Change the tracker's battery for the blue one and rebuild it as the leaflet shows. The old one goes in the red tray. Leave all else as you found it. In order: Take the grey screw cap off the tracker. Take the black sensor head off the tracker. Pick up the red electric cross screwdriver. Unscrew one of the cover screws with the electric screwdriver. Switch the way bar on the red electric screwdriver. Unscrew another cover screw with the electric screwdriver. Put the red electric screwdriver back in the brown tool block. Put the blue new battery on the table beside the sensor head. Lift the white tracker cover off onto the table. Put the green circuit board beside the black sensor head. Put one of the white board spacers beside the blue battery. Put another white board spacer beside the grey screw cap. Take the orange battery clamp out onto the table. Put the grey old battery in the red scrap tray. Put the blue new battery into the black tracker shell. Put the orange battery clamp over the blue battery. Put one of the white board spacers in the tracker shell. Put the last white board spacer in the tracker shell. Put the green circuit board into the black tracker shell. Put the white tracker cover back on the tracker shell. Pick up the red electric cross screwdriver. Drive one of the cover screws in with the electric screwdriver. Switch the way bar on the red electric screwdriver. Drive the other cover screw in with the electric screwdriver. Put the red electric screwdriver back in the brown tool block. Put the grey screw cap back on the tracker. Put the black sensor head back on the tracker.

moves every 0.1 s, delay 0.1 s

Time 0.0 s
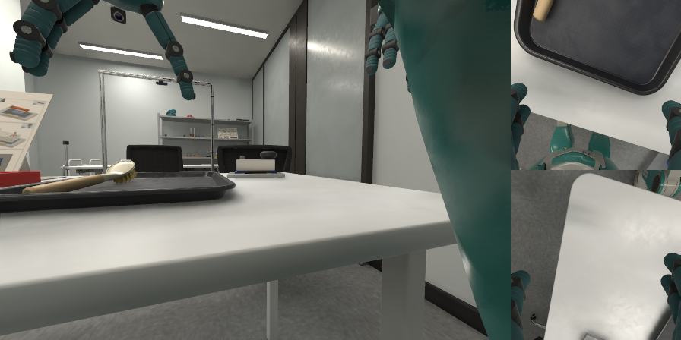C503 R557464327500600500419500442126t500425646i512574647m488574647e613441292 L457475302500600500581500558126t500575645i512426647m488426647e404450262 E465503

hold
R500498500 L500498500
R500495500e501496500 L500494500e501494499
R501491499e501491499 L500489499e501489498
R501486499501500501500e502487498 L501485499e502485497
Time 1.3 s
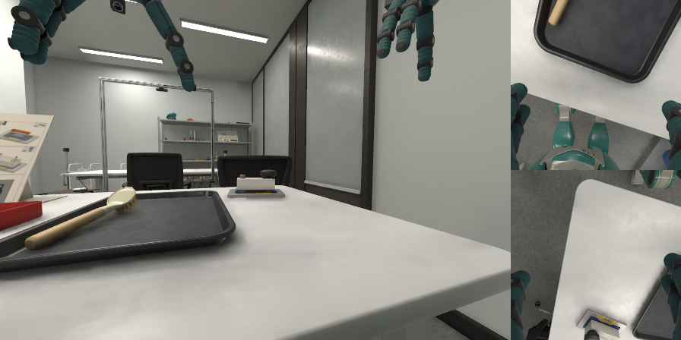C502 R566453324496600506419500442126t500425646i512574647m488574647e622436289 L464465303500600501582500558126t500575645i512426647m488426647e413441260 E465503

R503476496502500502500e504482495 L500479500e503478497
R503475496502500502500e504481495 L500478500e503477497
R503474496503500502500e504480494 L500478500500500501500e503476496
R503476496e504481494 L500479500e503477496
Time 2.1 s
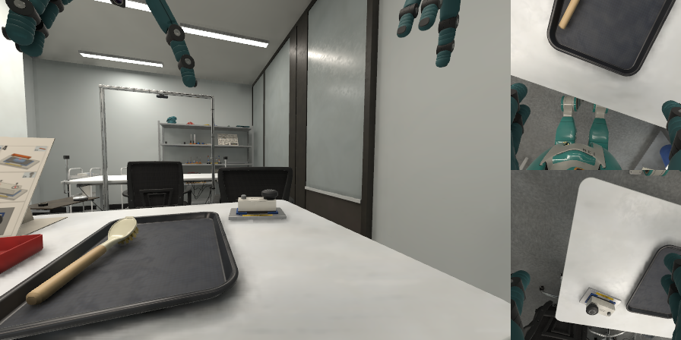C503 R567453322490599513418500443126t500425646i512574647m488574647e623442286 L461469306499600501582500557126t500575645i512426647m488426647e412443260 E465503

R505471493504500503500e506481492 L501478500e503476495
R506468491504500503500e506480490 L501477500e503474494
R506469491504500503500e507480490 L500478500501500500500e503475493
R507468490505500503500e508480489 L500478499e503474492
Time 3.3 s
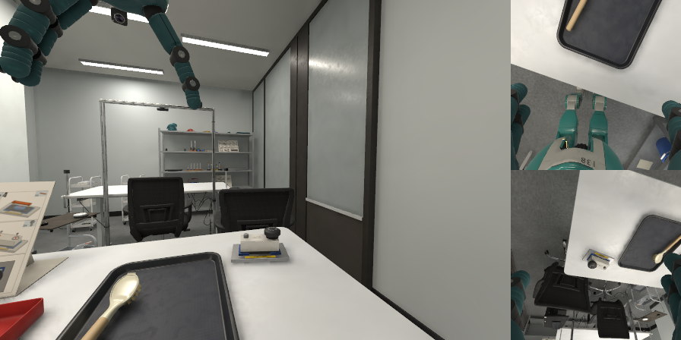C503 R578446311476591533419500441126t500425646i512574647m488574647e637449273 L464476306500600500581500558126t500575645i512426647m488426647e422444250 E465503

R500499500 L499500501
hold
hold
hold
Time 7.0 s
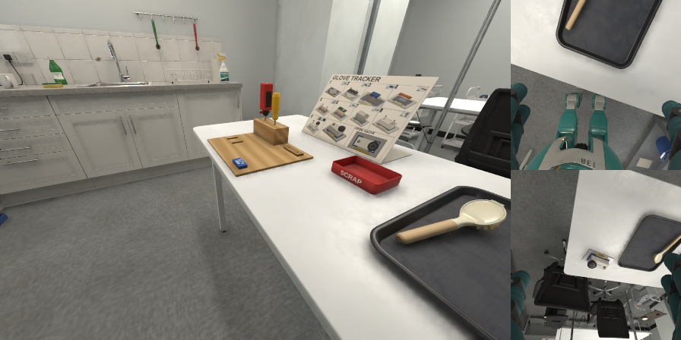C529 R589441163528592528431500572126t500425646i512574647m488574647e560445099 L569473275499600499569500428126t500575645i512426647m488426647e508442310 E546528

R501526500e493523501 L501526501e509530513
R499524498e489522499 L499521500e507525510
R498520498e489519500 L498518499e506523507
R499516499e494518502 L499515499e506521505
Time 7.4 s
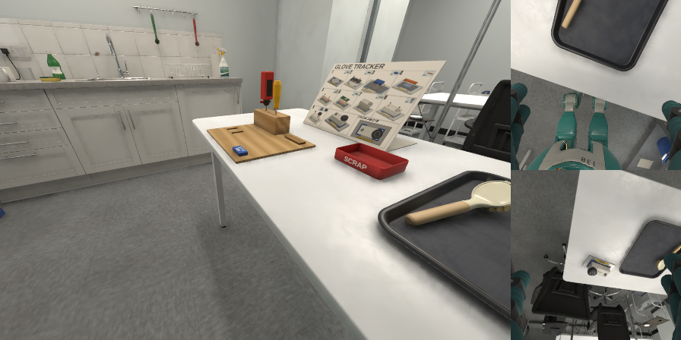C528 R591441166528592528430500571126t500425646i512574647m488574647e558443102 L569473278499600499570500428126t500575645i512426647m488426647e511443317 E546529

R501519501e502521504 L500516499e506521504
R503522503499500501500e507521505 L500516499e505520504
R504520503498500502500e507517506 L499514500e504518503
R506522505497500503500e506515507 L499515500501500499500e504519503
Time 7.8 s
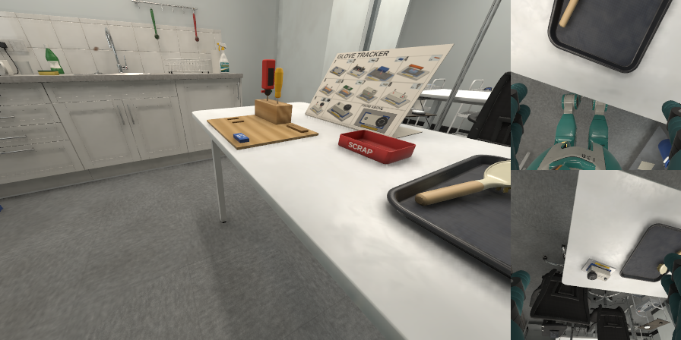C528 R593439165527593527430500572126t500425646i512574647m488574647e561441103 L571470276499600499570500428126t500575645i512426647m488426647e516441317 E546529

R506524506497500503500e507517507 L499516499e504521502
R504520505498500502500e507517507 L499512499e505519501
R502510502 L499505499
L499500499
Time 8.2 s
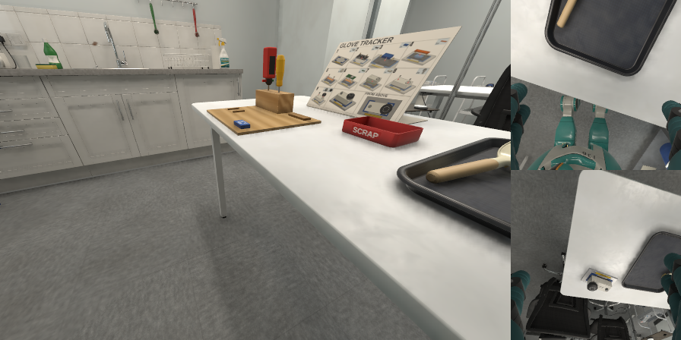C529 R595436168524594523430500571126t500425646i512574647m488574647e563435107 L570463277500600500570500428126t500575645i512426647m488426647e516436319 E546529

hold
L500502500500500500500
hold
E472500
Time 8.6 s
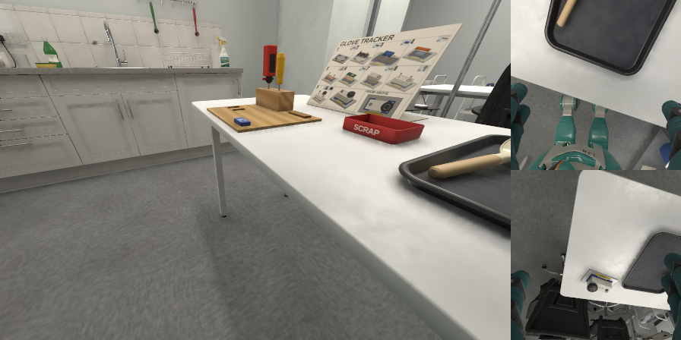C528 R597434171524594524430500572126t500425646i512574647m488574647e566433109 L572461280500600500570500428126t500575645i512426647m488426647e519434322 E546529

hold
hold
hold
hold
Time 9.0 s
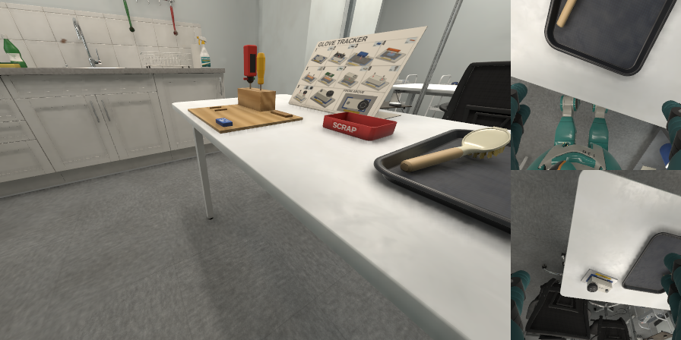C528 R603437179521594526423500564126t500425646i512574647m488574647e578436115 L567464285500600500577500436126t500575645i512426647m488426647e509437322 E540529

hold
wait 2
R501501501
R501503501500499501500
R502504502500498501500
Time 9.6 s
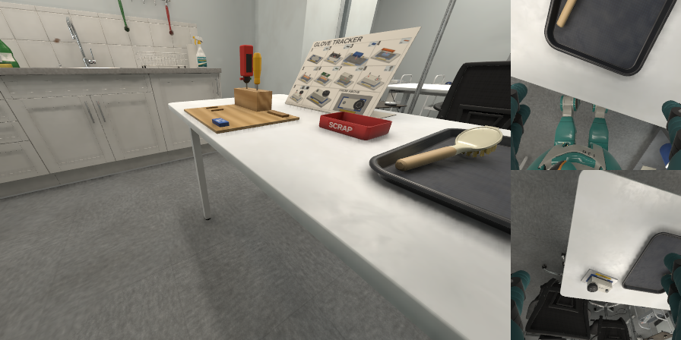C529 R601432182521594526423499564126t500425646i512574647m488574647e576431117 L565459288500600500577500436126t500575645i512426647m488426647e508432324 E540529

R503506503501497501500e506506502
R503507504501496502500
R503508504500495502500e508508502
R504509505500495502500
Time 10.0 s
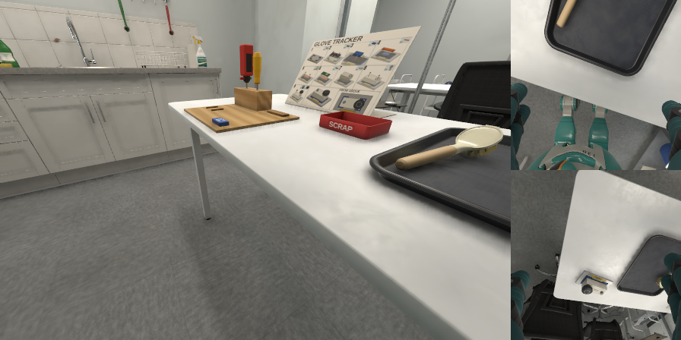C529 R602435184517595528419497559126t500425646i512574647m488574647e579434118 L565459288500600500577500436126t500575645i512426647m488426647e508432324 E540529

R505511507501494502500e510510503
R505512508501493502500
R504513510501492503500e513511505
R504514511500491503500e515512507
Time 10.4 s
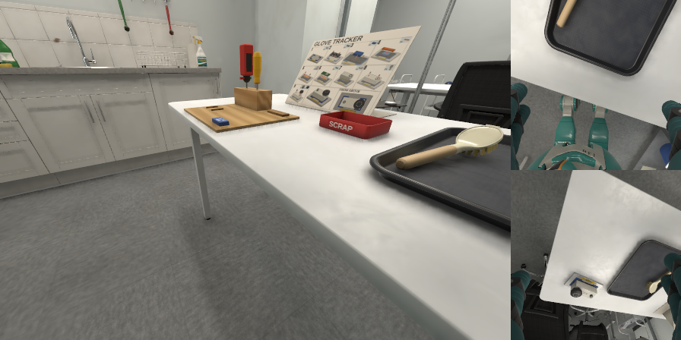C529 R604440187510595530414493550126t500425646i512574647m488574647e583438119 L565459288500600500577500436126t500575645i512426647m488426647e508432324 E540529

R504515513500490502500e515512507
R504515514500489502500e515511508
R503516516500488502500e516511509
R502517518500488502500e517511511
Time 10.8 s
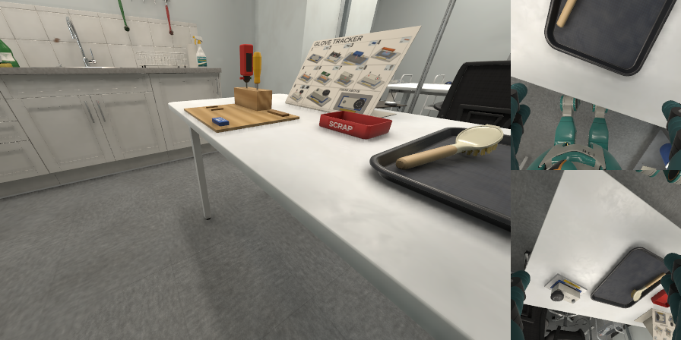C529 R606447193502595531407490535126t500425646i512574647m488574647e590443123 L565459288500600500577500436126t500575645i512426647m488426647e508432324 E540529

R501516519500487502500e517510512
R500515520500486502500e517509513
R499515521499485501500e517507515
R498516522499485500500e517506516
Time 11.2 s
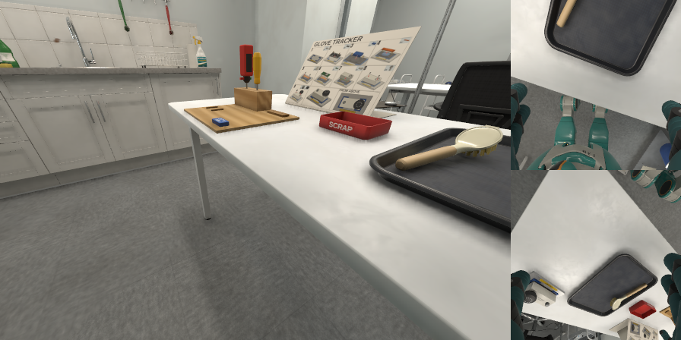C529 R605454202493595530402488515126t500425646i512574647m488574647e597447129 L565459288500600500577500436126t500575645i512426647m488426647e508432324 E540529

R497515522499485500500e516505517
R496514523498484500500e516501518
R495514522497484499500e516500519
R495512522498484498500e514497519
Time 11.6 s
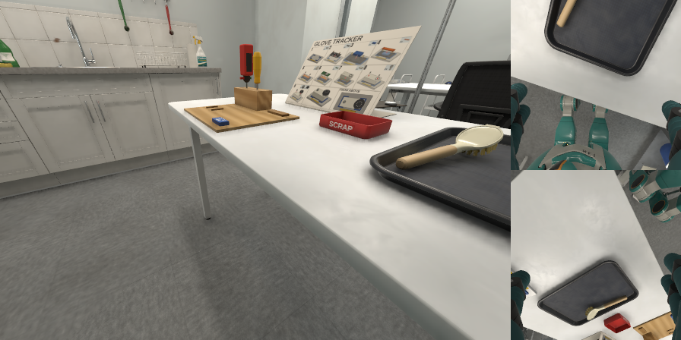C529 R604460212487596525401488492126t500425646i512574647m488574647e605447137 L565458288500600500577500436126t500575645i512426647m488426647e508431324 E540529

R494513521497484498500e512496519
R494512519497484497500e511494519
R494511518497484496500e510492519
R494510517496484496500
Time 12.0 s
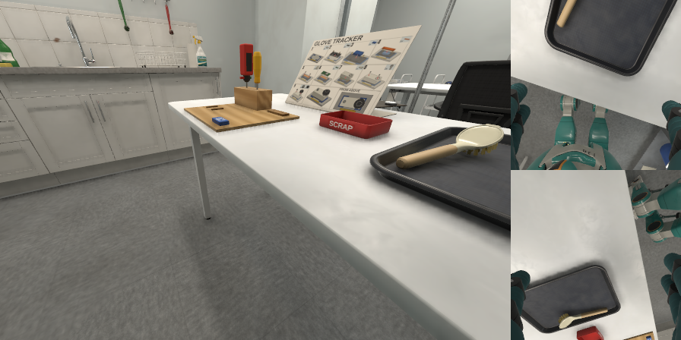C529 R601465220486598517405492469126t500425646i512574647m488574647e609444145 L565458288500600500577500436126t500575645i512426647m488426647e508431324 E540529

R495511514495485496500e506488517
R496509512495487495500
R498507509496487495500
R499507507495488495500
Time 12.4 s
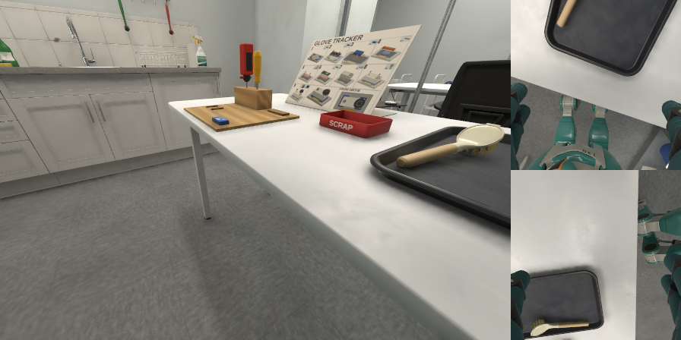C529 R599469225491599506414495450126t500425646i512574647m488574647e611437152 L565458288500600500577500436126t500575645i512426647m488426647e508431324 E540529

R501507505495489495500
R503506502495490494500e498484507
R504505499495491494500e498487506
R505504497495492495500e492480502
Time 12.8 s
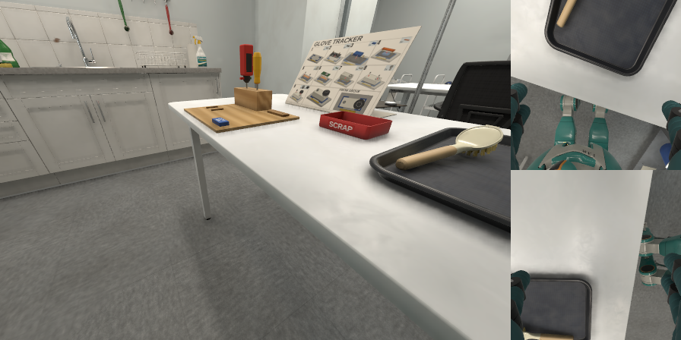C529 R600472226499600497422497437126t500425646i512574647m488574647e610431155 L565459288500600500577500436126t500575645i512426647m488426647e508431324 E540529

R507503495495494496500e489480499
R510500492495494495500e484475495
R513499487495494494500e482475491
R513499484495495495500e481478489 L500500500
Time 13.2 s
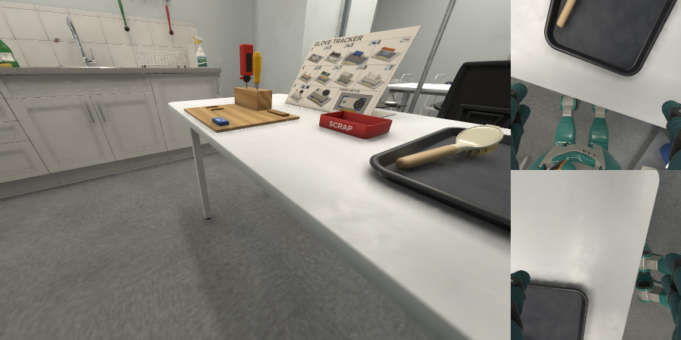C529 R604473224505599491428498431126t500425646i512574647m488574647e606424155 L565459288500600500577500436126t500575645i512426647m488426647e508432324 E540529

R512500484496497496500e483484489
R510501485497498497500e485489489
R510499485
R509499484499499499500
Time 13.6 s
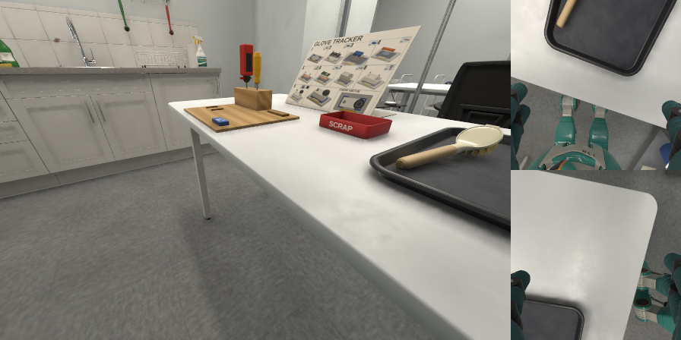C529 R609473217510599488430498428126t500425646i512574647m488574647e599419150 L565459288500600500577500436126t500575645i512426647m488426647e508432324 E540529

R508500483
R507501483e485495486
R506502483e487500486
R505503483500500501500e487502486
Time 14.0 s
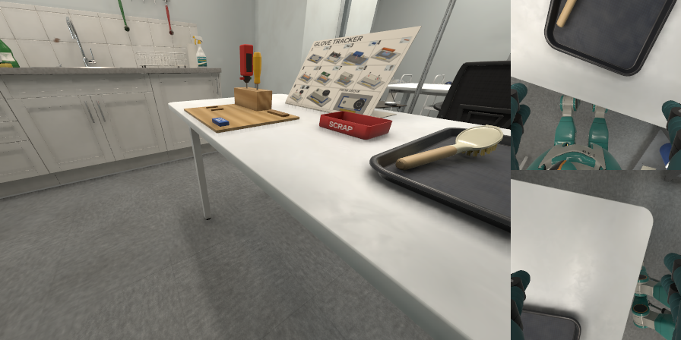C529 R612473210510599487431498428126t500425646i512574647m488574647e593417143 L565459288500600500577500436126t500575645i512426647m488426647e508432324 E540529

R504503483501501501500e487503485
R503503485502501501500e488504485
R503504486502500502500e488505486
R502505486502500502500e489506487
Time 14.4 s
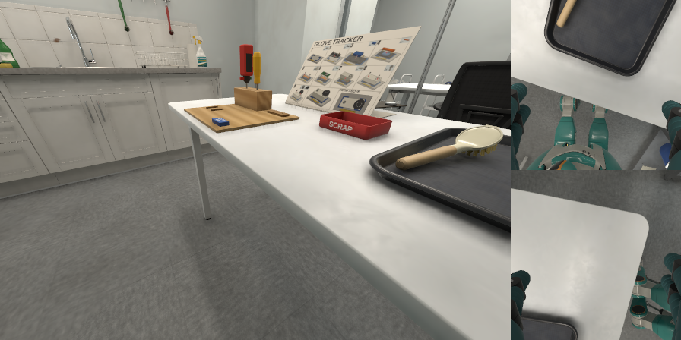C529 R613475203508599490430498428126t500425646i512574647m488574647e587419137 L565459288500600500577500436126t500575645i512426647m488426647e508432324 E540529

R501505487503500502500e490507487
R500506489503500502500e491507488
R500506490503500502500e492508490
R500505491502500502500
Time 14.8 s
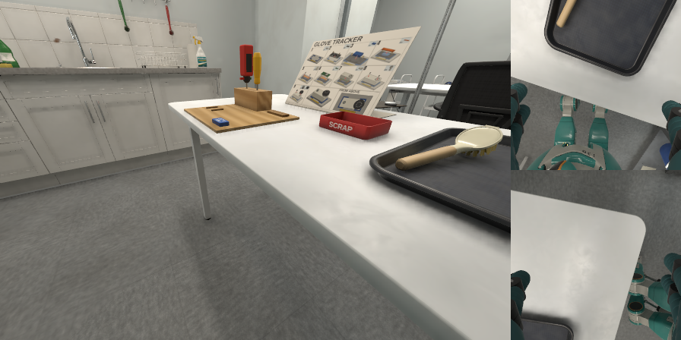C529 R613477198505600494430499428126t500425646i512574647m488574647e583422132 L565459288500600500577500436126t500575645i512426647m488426647e508432324 E540529

R499505493502500502500e494507492
R498506494503500502500
R499505495502500502500e495507494
R499504496502500502500
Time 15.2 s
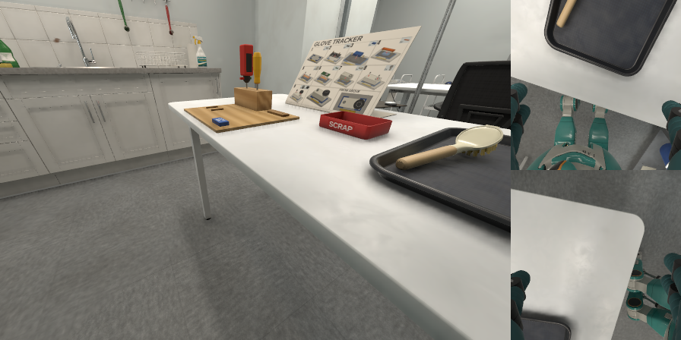C529 R613479195502600498430499428126t500425646i512574647m488574647e580425129 L565459288500600500577500436126t500575645i512426647m488426647e508432324 E540529

R499503497e498506495
R499502497501500501500
R499502499
R500502499
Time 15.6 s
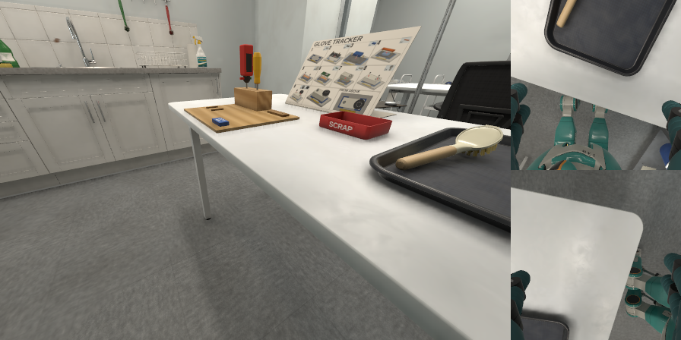C529 R612481194500600500431500428126t500425646i512574647m488574647e579426127 L565459288500600500577500436126t500575645i512426647m488426647e508432324 E540529

R500501500
hold
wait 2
E492499
E471495
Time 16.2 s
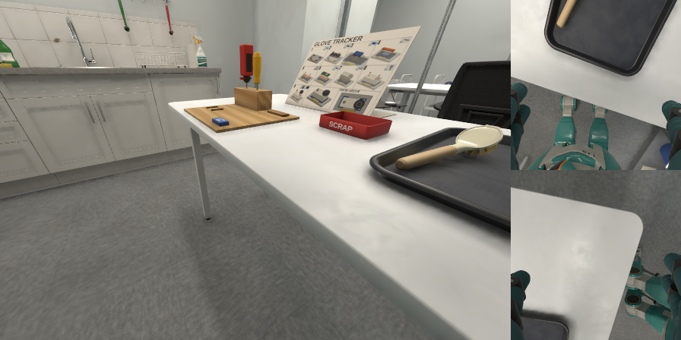C529 R612481194500600499431500428126t500425646i512574647m488574647e579426127 L565459288500600500577500436126t500575645i512426647m488426647e508432324 E540529

E441489
E408482
E381477
E360473
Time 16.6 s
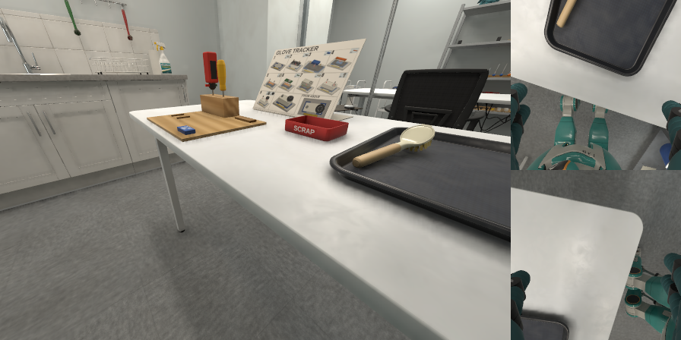C527 R618482204500600499442500419126t500425646i512574647m488574647e596427133 L558460289500600500585500448126t500575645i512426647m488426647e496433317 E525526

E349471
E350471
E362474
E382478
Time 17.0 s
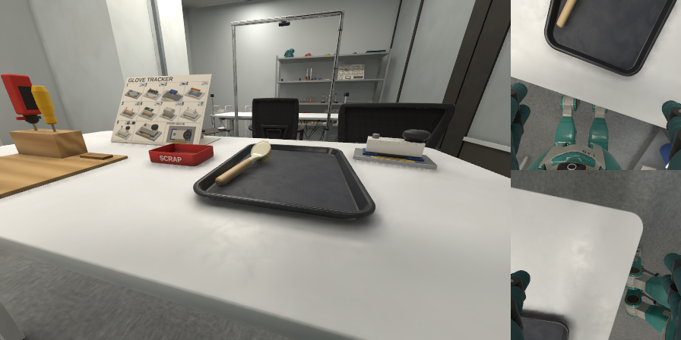C520 R607489277500600500498500400126t500425646i512574647m488574647e628435206 L509468314500600500600500505126t500575645i512426647m488426647e442440302 E488519

E411483
E446489
hold
hold
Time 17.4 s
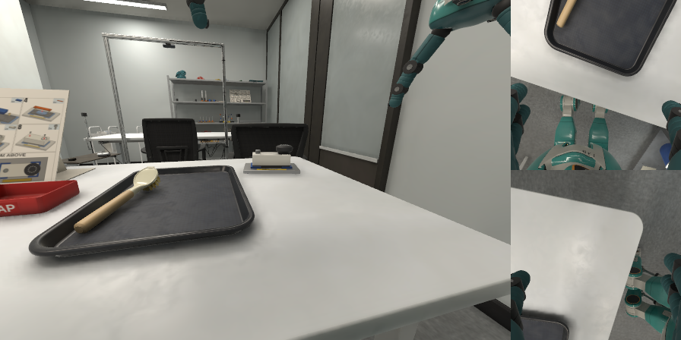C515 R570491327500600500545500411126t500425646i512574647m488574647e622436274 L465469313500600500586500551126t500575645i512426647m488426647e412442271 E467514

hold
hold
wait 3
B501500495
B502500487
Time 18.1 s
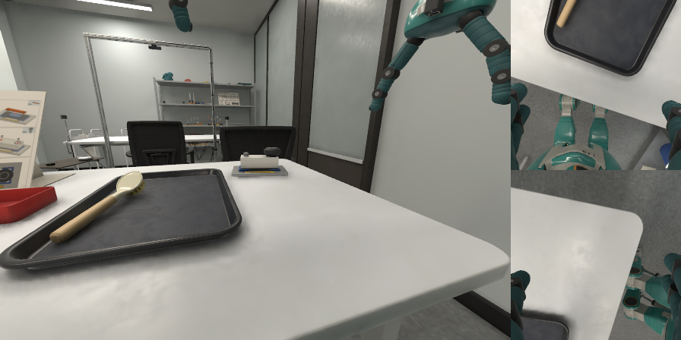C514 R564492324500600500551500414126t500425646i512574647m488574647e620438274 L461471303500600500582500557126t500575645i512426647m488426647e411443258 E466514

B503500476
B503500466
B505500457
B506500449
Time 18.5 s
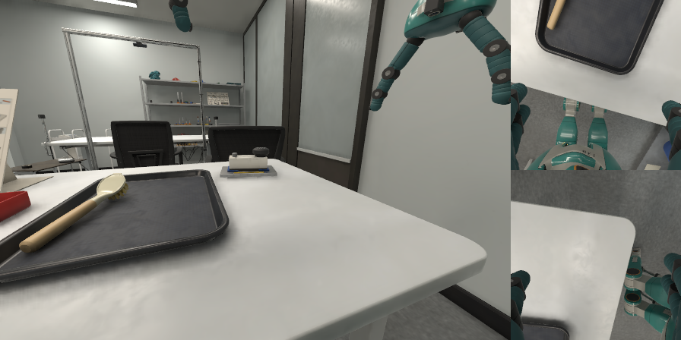C515 R567491326500600500549500413126t500425646i512574647m488574647e622437273 L463469308500600500584500555126t500575645i512426647m488426647e413442265 E466514

B507500440
B507500433
B508500428
B509500425
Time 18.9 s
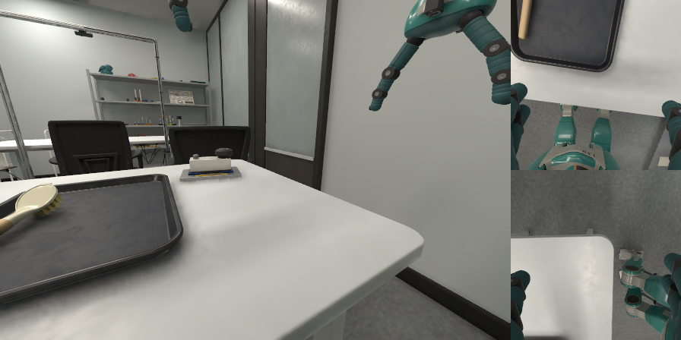C514 R571491323500600500545500411126t500425646i512574647m488574647e625436267 L467469310500600500586500551126t500575645i512426647m488426647e415442271 E466514

B509500422
B509500421
B509500421
B509500421
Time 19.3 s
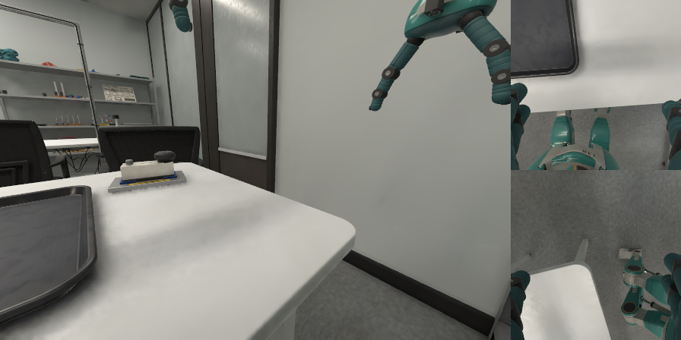C514 R570496326500600500545500411126t500425646i512574647m488574647e624441270 L466474313500600500586500551126t500575645i512426647m488426647e414447274 E466514

B509499424
B509499428
B508500434
B507500440
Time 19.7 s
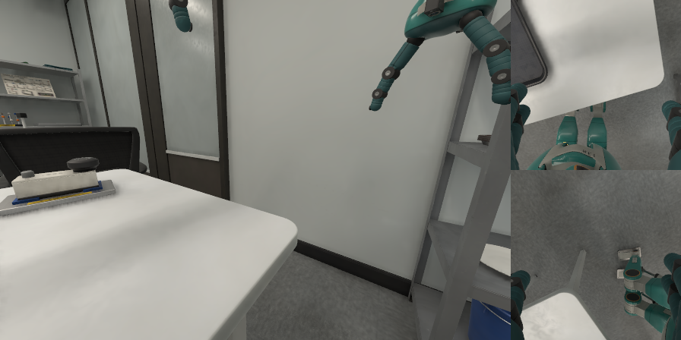C514 R570491325500600500546500411126t500425646i512574647m488574647e624436271 L466469310500600500585500553126t500575645i512426647m488426647e415442269 E466514

B506500447
B505500456
B504500465
B502500475
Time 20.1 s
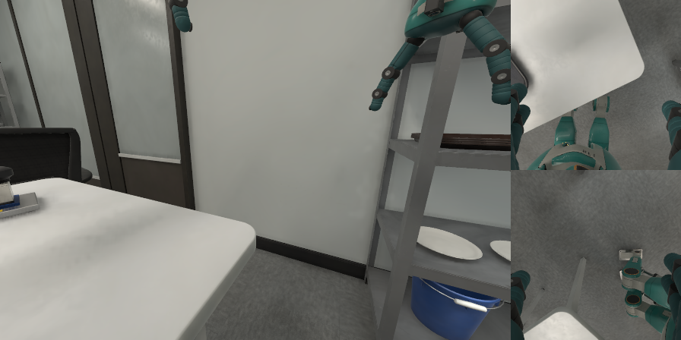C514 R567493325500600500548500412126t500425646i512574647m488574647e621438272 L463471307500600500584500554126t500575645i512426647m488426647e412444265 E466514

B501500486
hold
hold
B500500500
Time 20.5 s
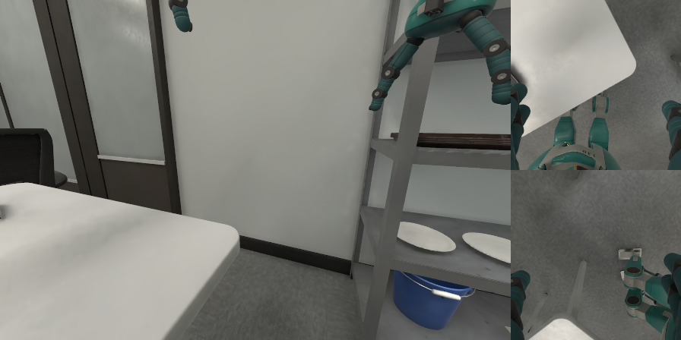C514 R566491327500600500551500414126t500425646i512574647m488574647e621436277 L463469306500600500582500557126t500575645i512426647m488426647e412442261 E466514

E510501
E535502
E568504
E601505
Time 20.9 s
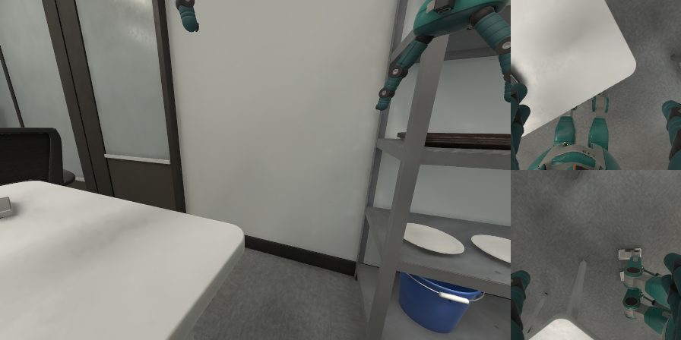C514 R568492324500600500549500413126t500425646i512574647m488574647e622437273 L465470305500600500583500555126t500575645i512426647m488426647e413443261 E470515

E625506
E637507
E636507
E622506
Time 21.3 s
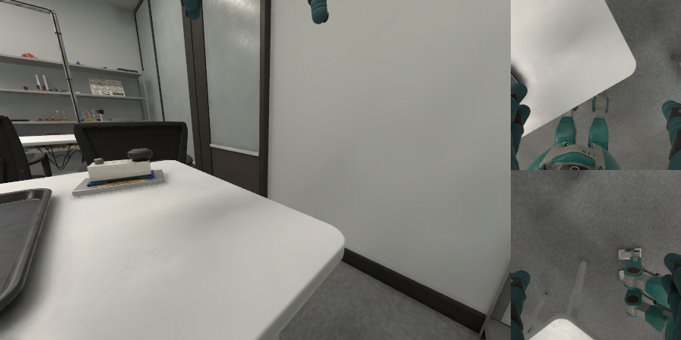C515 R604489286500600500507500400126t500425646i512574647m488574647e632435217 L502467313500600500599500514126t500575645i512426647m488426647e437440295 E500516

E594505
E558503
hold
hold
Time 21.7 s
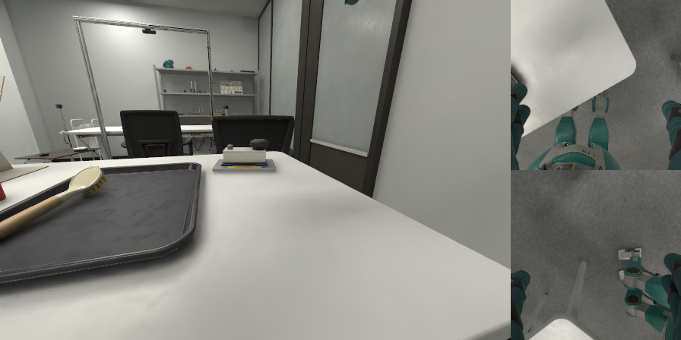C517 R620490231500600499458500409126t500425646i512574647m488574647e611435157 L544468303500600500594500465126t500575645i512426647m488426647e478441319 E523517

hold
hold
hold
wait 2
B506505500
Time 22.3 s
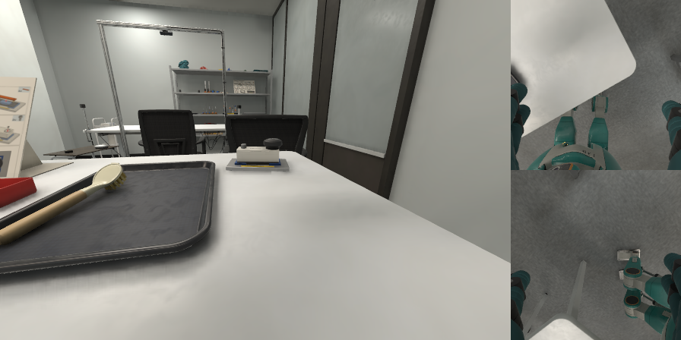C517 R618490222500600499453500412126t500425646i512574647m488574647e604435149 L547468299500600500591500459126t500575645i512426647m488426647e482441319 E524517

B517512500
B527520500
B531523500
B527520499
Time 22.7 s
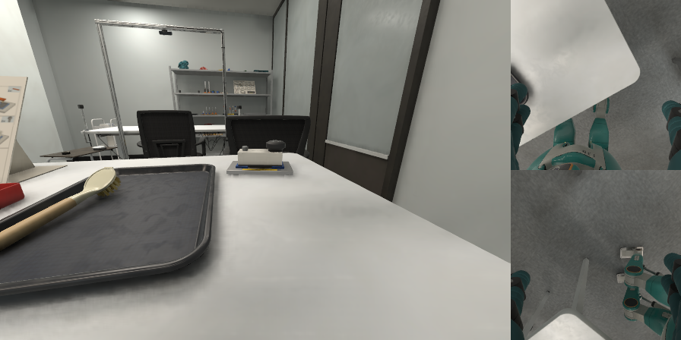C517 R619489229500600499452499412126t500425646i512574647m488574647e605434155 L548467306500600500591500459126t500575645i512426647m488426647e483440326 E524517

B517512499
hold
hold
hold
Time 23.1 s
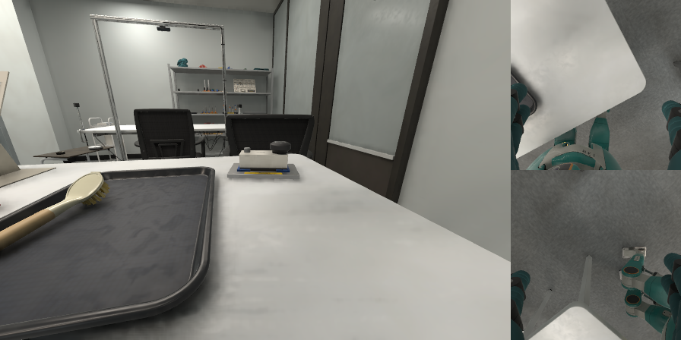C518 R617490225500600499453499412126t500425646i512574647m488574647e604435152 L546468302500600500591500459126t500575645i512426647m488426647e481441322 E524517

hold
hold
hold
hold
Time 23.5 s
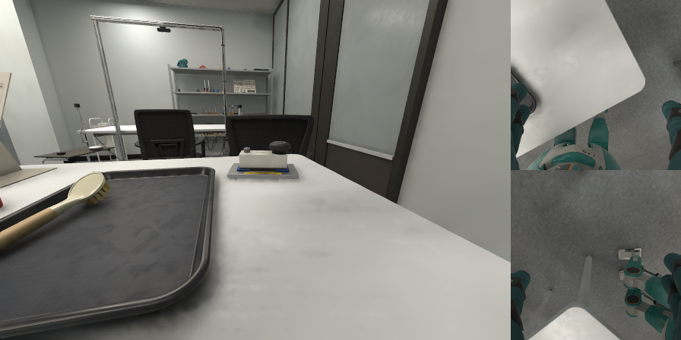C517 R621487223500600499453499412126t500425646i512574647m488574647e607433150 L549466300500600500591500459126t500575645i512426647m488426647e484438320 E524517

L498501502500498500500t500499500
L496502506500495500500t500495502i500504502m500504502e492495502
L493503510500492500500t500497500i500503500m500503500e486491503
L491504514500490500500t500492503i500506502m500506502e482489504
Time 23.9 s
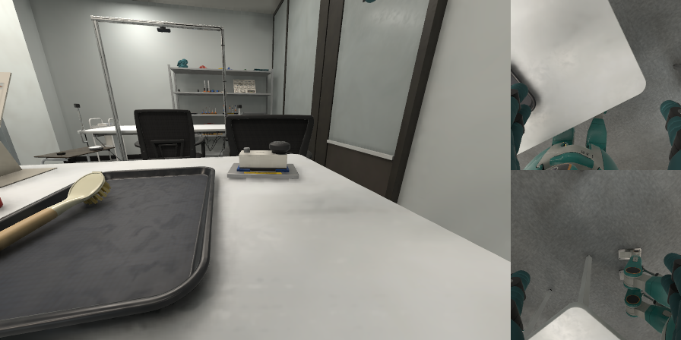C517 R618486224500600499453499412126t500425646i512574647m488574647e605432151 L545465304500600500594500466126t500572646i512428648m488428648e479435322 E524517

L488505516500487500500t500499499i500501499m500501499e479490505
L486505519500485500500t500496501i500502501m500502501e477490505
L486505519500485500500t500487503i500510503m500510503e478490504
L486504518500485500500t500499499i500503499m500503499e479490502
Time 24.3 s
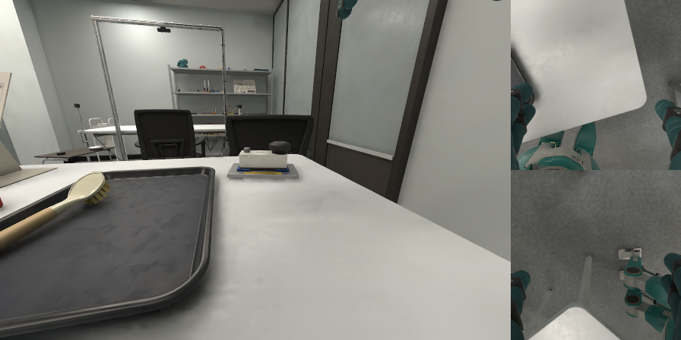C517 R620487223500600500453500412126t500425646i512574647m488574647e607432150 L542468310500600500599500485116t500565648i512433649m488433649e472432323 E524517

L486505519500485500500i500500498m500500498
L485506519500485500500t500504497i500498497m500498497
L485505519500485500500t500500499i500499500m500499500
L485506519500485500500t500488502i500509502m500509502
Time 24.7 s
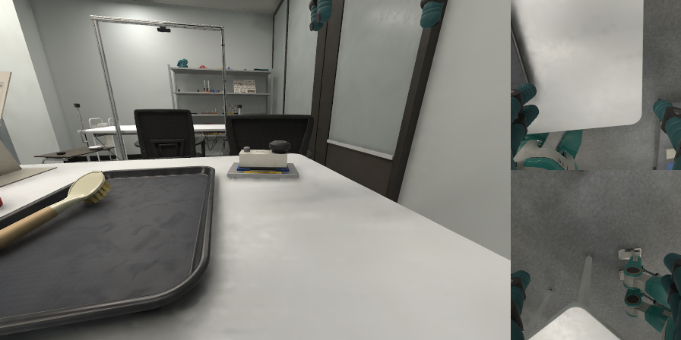C518 R613487223500600499452500412126t500425646i512574647m488574647e598433150 L529471319500600500600500508114t500566646i512434647m488434647e457432326 E524517

L485506520500484500500t500496500i500503500m500503500
L486506521500485500500t500489501i500508501m500508501
L486506520500485500500t500504499i500496499m500496499
L485506519500485501500t500495500i500504500m500504500
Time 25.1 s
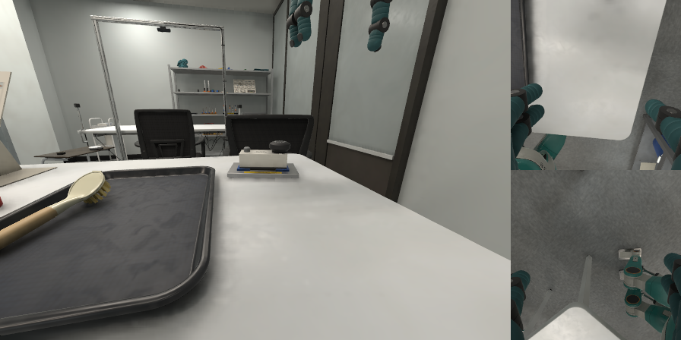C518 R613487223500600499452500412126t500425646i512574647m488574647e598433150 L522473328500600500595500530100t500557647i512440648m488440648e450433327 E524517

L485506519500485501500t500504498i500499498m500499498e485499501
L486505520500485500500t500496500i500503500m500503500
L487505520501485500500t500486500i500511501m500511501
L487506520501485500500t500498500i500501500m500501500
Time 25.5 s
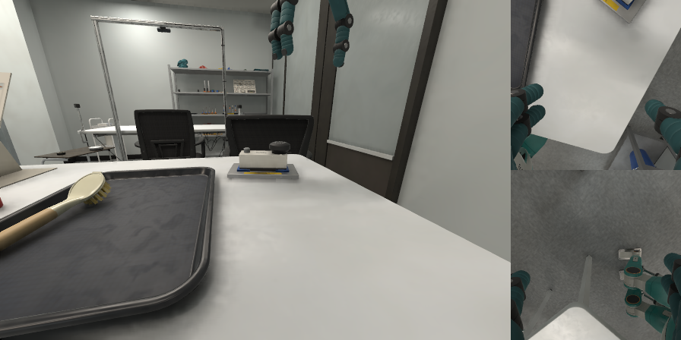C518 R617490226500600499453500412126t500425646i512574647m488574647e603435153 L520478338500600500586500552093t500554647i512444648m488444648e448436330 E524517

L487506520500485500500t500492500i500507500m500507500
L486506520500485500500t500505499i500498499m500498499
L486505519500485500500t500496500i500504500m500504500
L485505518500484500500t500503499i500500499m500500499
